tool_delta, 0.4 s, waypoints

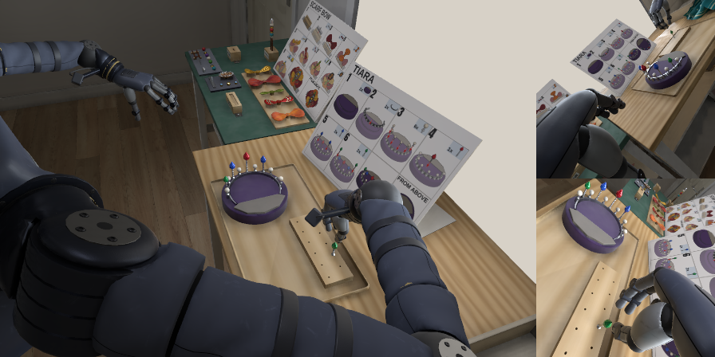R 147 640 563, 4 100 5, -25 -3 97, 18, tips 15 30 124, 24 63 125, 6 63 126, -10 40 66, -21 39 60. L -313 593 951, 34 94 -8, -91 35 22, 96, tips 15 12 123, 21 -106 124, 4 -106 125, -13 -107 122, -28 -104 102. Base. Camera 738, 0 66 75, 100 -1 0

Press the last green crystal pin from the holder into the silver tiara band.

R498496503500500500499t500500500i500500500m500500500r500500500l500500499 L500500500500500499500t500500500 B500500501
